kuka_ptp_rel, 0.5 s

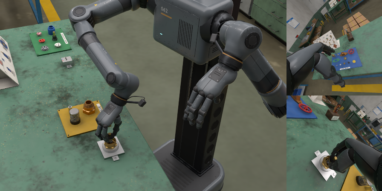R joints 70 36 -83 101 -143 74 -90, 497 30 75, 0 0 -100, 100 0 0, 25, tips 17 26 123, 25 68 124, 6 67 124, -14 42 57. L joints 14 64 31 128 72 -109 26, 452 405 430, 0 0 -100, -100 0 0, 96, tips 17 13 122, 29 -106 123, 6 -107 125, -18 -107 121. Torso joints 701. Base. Camera 1122 857 1106, -54 -56 -63, -73 68 2

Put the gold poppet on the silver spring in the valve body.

R: PTP_REL {A1 -0.26, A2 -0.55, A3 -0.14, A4 -0.68, A5 -0.34, A6 0.07, A7 0.44}
R: GRIP(10.6)
R: SET_thumb({thumb_x -1.9, thumb_y -10.0, thumb_z 4.0})
R: SET_index({index_x 0.0, index_y 6.9, index_z 1.9})
R: SET_middle({middle_x 0.0, middle_y 4.3, middle_z 1.4})
